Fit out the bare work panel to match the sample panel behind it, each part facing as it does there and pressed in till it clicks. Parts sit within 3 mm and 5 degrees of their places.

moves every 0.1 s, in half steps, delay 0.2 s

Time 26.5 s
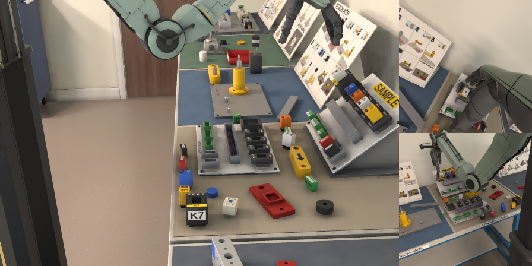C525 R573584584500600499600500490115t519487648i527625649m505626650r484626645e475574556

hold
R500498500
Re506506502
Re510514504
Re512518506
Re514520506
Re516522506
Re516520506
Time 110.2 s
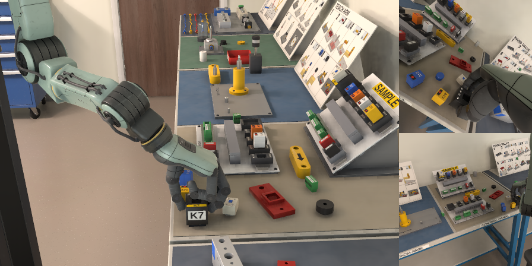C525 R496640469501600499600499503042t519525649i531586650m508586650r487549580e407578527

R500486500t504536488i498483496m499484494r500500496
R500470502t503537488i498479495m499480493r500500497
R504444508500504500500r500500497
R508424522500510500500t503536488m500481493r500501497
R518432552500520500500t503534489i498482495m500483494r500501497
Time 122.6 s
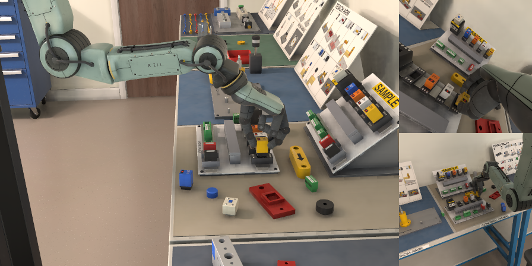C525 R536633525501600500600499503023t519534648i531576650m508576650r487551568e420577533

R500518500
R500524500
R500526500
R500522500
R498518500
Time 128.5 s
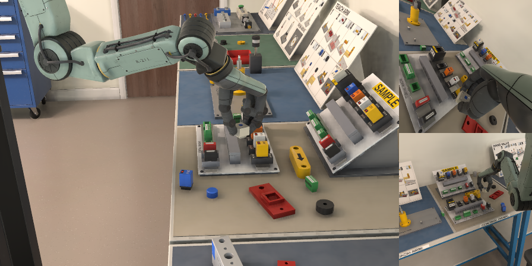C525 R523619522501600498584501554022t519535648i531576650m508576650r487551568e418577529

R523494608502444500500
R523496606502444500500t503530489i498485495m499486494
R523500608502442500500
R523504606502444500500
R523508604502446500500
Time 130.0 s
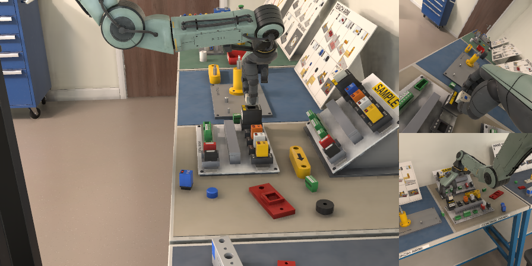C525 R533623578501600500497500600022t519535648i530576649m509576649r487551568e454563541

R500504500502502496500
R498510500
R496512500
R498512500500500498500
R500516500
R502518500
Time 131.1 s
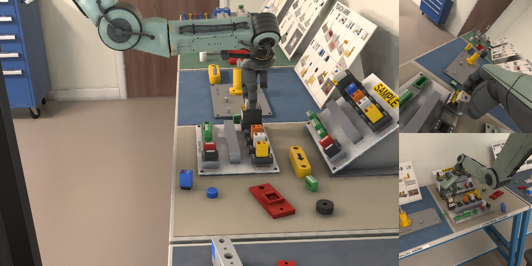C525 R533627579504600501498499600022t519535648i530576649m509576649r487551568e453564541

R500504500
hold
hold
R500504500t501516496i499493498m499493497
R500502500t500499500i500499500m500499500
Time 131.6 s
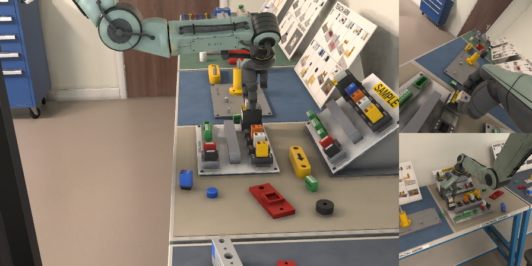C525 R533627579503600501498499600022t519535648i530576649m509576649r487551568e453564541

R500500500i500501500m500501500
R500498500
R500484498t500500499i500501500m500501500
R500470498i500501500
R500464500t500496500i500505500m500505500r500500501
R500468500t500495501i500506500m500506500r500498505
R500482500t500496501i500504500m500504500r500499506
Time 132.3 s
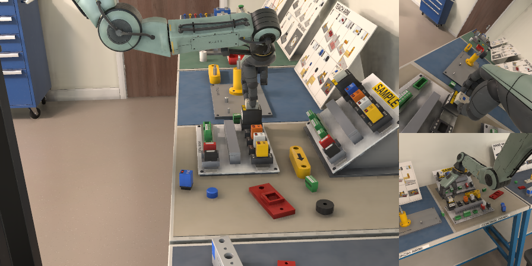C525 R533624579503600501498500600027t519533648i530579650m509578650r487551568e452564541

R500494500r500499507
Rr500499506
Rr500499505
R500500502t500503500i500499500m499498500r500499503
R496496510t500505500i500496500m499496500
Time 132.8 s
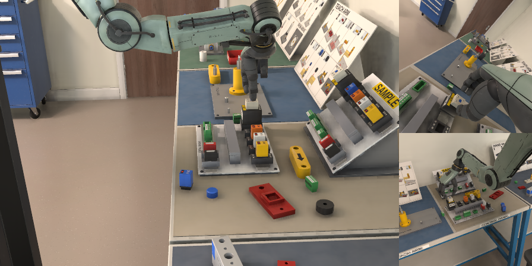C525 R533620579504600500498500600037t519528649i530584650m509584650r487549576e452564541

R488492520500498498500t501509498m500496499
R474496544500494490500t500501500i501500500m500499500
R462508566500492482500t500501500i501500500m500499500
R460544568500490478500t501509498i499495499m500495499r500500498
R464578558502490480500t500499500i499499500m500500501r500500501
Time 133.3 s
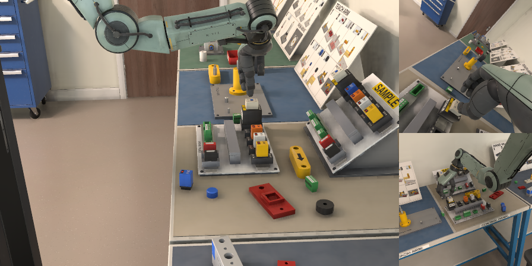C525 R531618584507600501496500600027t520535648i531580650m508580649r487548579e449566543

R478592536502494486500m500501501r500500501
R492588514502498492500
R498568502t500498501
R500542498
R500524498
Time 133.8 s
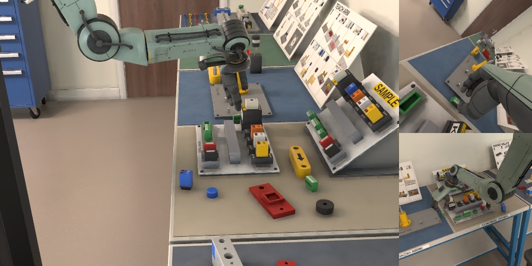C525 R523638597521598502489501599027t519533648i530580650m508579650r487548580e437571546

R500516500
R500508500
R502504500
hold
hold
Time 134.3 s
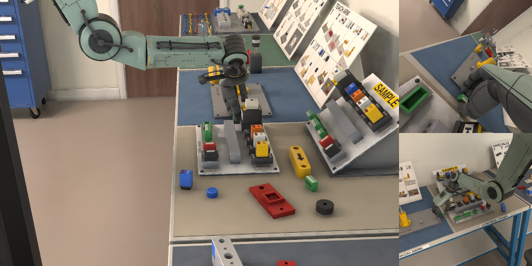C525 R523645597522598502489500599028t519533649i530580650m508579650r487548580e438571546

hold
R500502498t500504500i501498501m500496500
Rt500506500i501496501m500494500
R500500498i500495500m500494500
Rt500505500i500493500m500494500
Rt500505500i500493500m500494500
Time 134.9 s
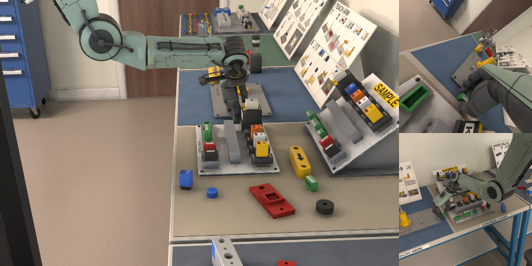C525 R524645596522598502489500599020t520537649i531577651m508574650r487548580e438571546

Rt500502500i500494500
Rt500505498i499497498m500497498
R500500500t501514495i498495497m500494496r500500497
R500488500t502522492i498492496m499492495r500500496
R498474496500502500500t502522493i499490497m499491496
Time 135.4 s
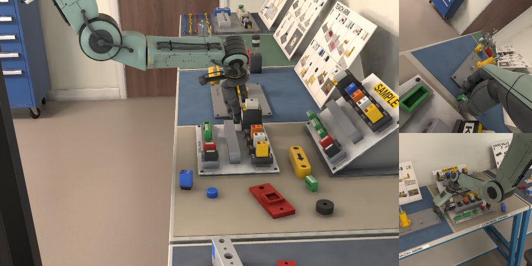C525 R524645596522598502489500599013t519539649i531571650m508570650r487548580e438571546

R490458484500516500500m499490496r500500497
R484446470500530500500r500500497
R478448456500544500500m500489495r500500497
R474460446500556500500r500501497
R472472440500562500500r500501497
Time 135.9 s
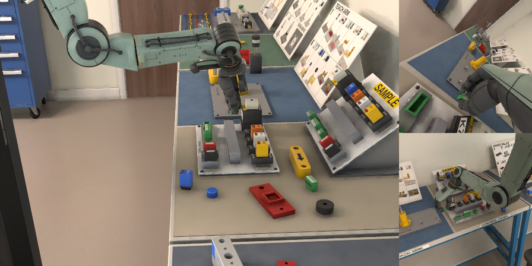C525 R522635591522598499505500600011t519541648i531571650m508570650r487548574e431574544

R472478438500562500500
R474484438500562500500r500501497
R474490438498562500500
R474496438498562500500
R474500438498564500500t503520493r500502499
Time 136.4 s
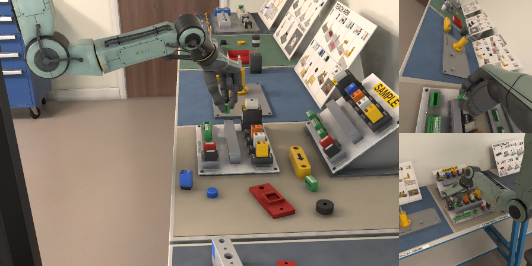C525 R514628574517598488560499580011t519541648i531571650m509570650r487550569e408579538

R472504438498564500500
R472510438498562498500
R474516440498560498500
R480520446498556500500
R486524458498542500500
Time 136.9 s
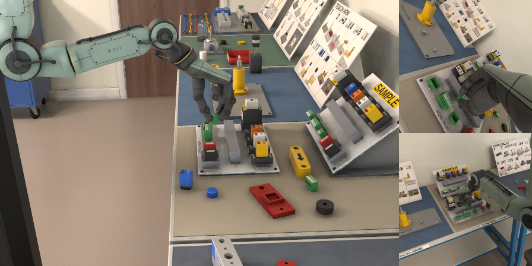C525 R507629556507598480595500533011t520541648i531571650m509570650r487552568e392579535

R490526472498526500500
R492522486498514500500
R496516496498506500500
R498512498
hold
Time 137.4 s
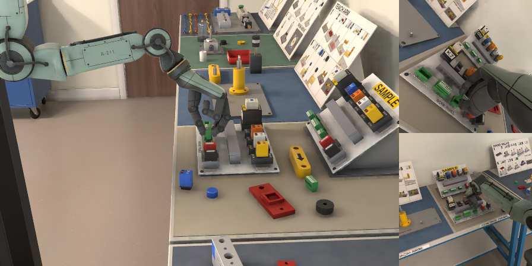C525 R503635548501598479600500504011t520541648i531571650m509570650r487552568e388579534

R500502500
hold
hold
R500504500498498498500
R500508500496496498500
R500510500498496498500
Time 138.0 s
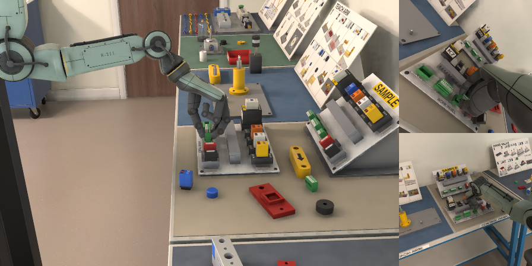C525 R503636548501598478600500504011t520541648i531571650m509570650r487552568e388579534

R500512500
R500514500
R500520500
R498528500
R498534500
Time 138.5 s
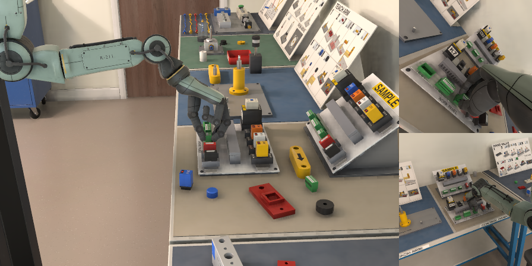C525 R503638548503597477600498506010t520541648i531571650m509570650r487552568e387579534

R498528500
hold
hold
R498524498
R496514498
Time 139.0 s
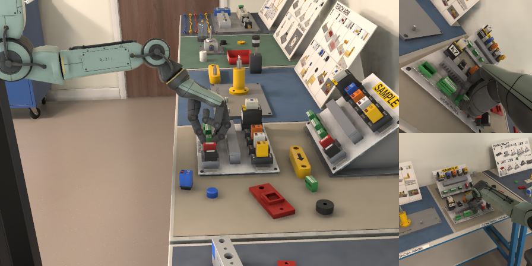C525 R504640548504597477600497506010t519540648i531570650m509569649r487552568e388579534

R496504500
R498504500
R498504500
hold
hold
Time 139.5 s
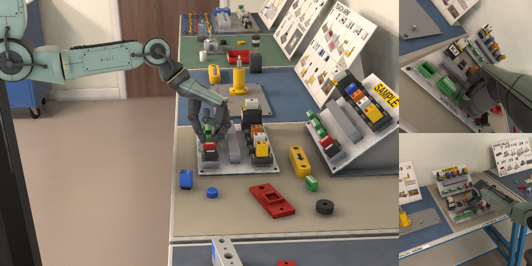C525 R504640548503597477600498506011t519540648i531570650m509570650r487552568e387579534

R498502500t501511497i499495498m499495498
Rt500499500i500499500m500499500
R498500498i500501500m500501500
R498496498
R498486500t500499500i500501500
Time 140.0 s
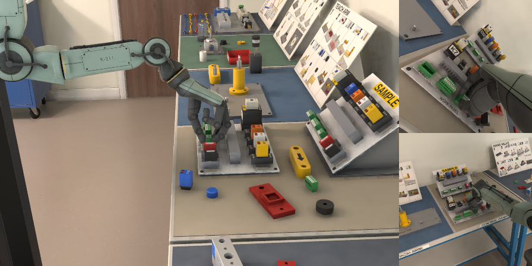C525 R503640548503597477600498506013t519539648i531571650m509571650r487552568e387579534

R498474500m500500499
R498468500t500496500i500503499m500504499
R500472500t500497500i500504499
R500484500m500504500r500499503
Ri499502500r500498506
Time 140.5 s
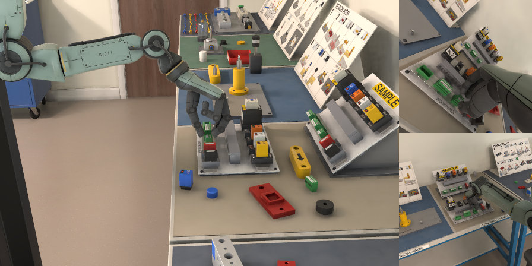C525 R503634547503597477600498506019t519536648i532574650m509574649r487552568e387579534

Rm499501500r500499506
Rr500499506
R500498498t500497500i500502500m500503500r500498505
R502488494502502500500t500494500i500506500m500506500r500498505
R504480484504504500500t500491500i500509500m500509500
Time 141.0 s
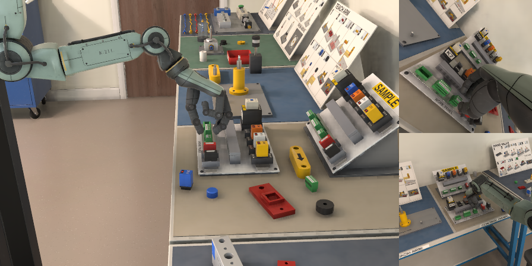C525 R503633547503597477600498506023t519535648i531577649m508577649r487550576e387579534

R508478458510506500500t500492500i500508500m500508500
R512480430516510500500
R505486418520512500500
R495494420520512500500
R489498420520512500500
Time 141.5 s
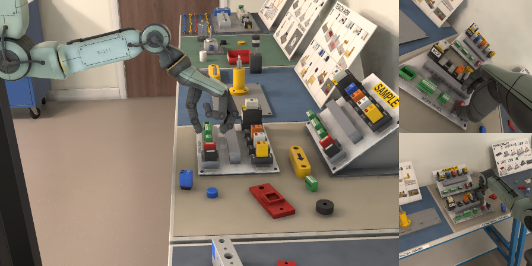C525 R505628536502599487600498500043t519525648i531587649m508588649r487548580e387579536

R481502422520514500500
R471508424518514500500
R463512426518512498500
R456518428518512498500
R448532432516512498500
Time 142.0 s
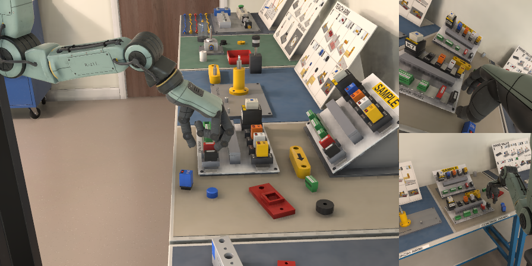C525 R500629515502600507599499488044t519525648i531587649m508588649r487548580e388579541

R452540444514510498500
R470542468508506500500
R488538488
R498528498
R500516500
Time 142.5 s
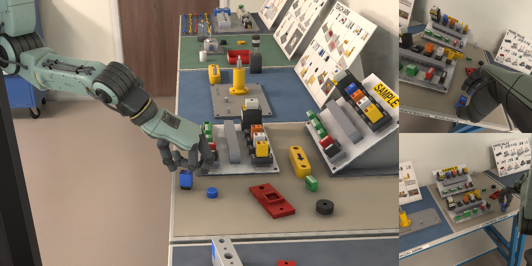C525 R489638502505598520598499480044t519525648i531587649m508588649r487548580e388578545

R500510500
hold
R500502500
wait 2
R500498502500502500500t500501500i500501500
Rt500504500i500497500m500496500
